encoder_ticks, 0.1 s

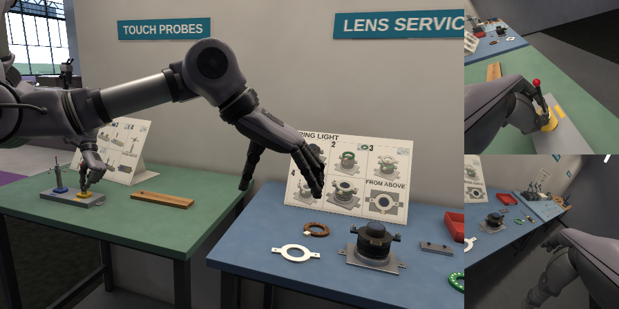R joints 18 18 88 4 -68 25, 585 -427 1204, 7 3 -100, 91 -41 5, 96, tips 15 -12 123, 26 105 124, 5 106 125, -16 106 122, -40 102 103. L joints -20 30 79 75 -66 -64, 184 358 941, -38 -20 -90, -67 74 12, 1, tips 13 -35 124, 21 -58 125, 5 -45 63, -12 -43 56, -28 -41 51. Torso joints 799. Base. Camera 348 -873 1399, 31 91 -28, 95 -32 2
2255,2252,3048,2094,1269,2337,96,15,-12,123,26,105,124,5,106,125,-16,106,122,-40,102,103,1823,2391,2951,2898,1302,1319,1,13,-35,124,21,-58,125,5,-45,63,-12,-43,56,-28,-41,51,799,0,0,2048

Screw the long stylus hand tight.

2256,2252,3048,2094,1269,2336,96,15,-12,123,26,105,124,5,106,125,-16,106,122,-40,102,103,1827,2389,2949,2895,1295,1310,0,21,-67,108,18,-26,107,5,-45,63,-12,-43,56,-28,-41,51,799,0,0,2048
